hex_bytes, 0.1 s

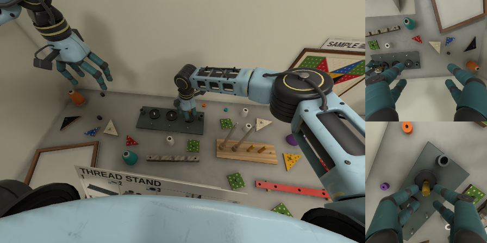R 15 557 376, 0 100 0, 47 0 -88, 27, tips 19 -22 130, 19 21 131, -19 21 131, -19 -22 131. L -281 310 338, 1 100 0, -98 1 21, 80, tips 18 48 131, 19 -48 131, -19 -49 131, -19 48 131. Base. Head 5 59. Camera 623, 0 86 51, 100 0 0

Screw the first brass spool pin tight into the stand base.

7FD7FC8027FF8027DDC2C800800800800800800800800800800800800800800800800800800467800800800800800800800800800800800800800800800800800
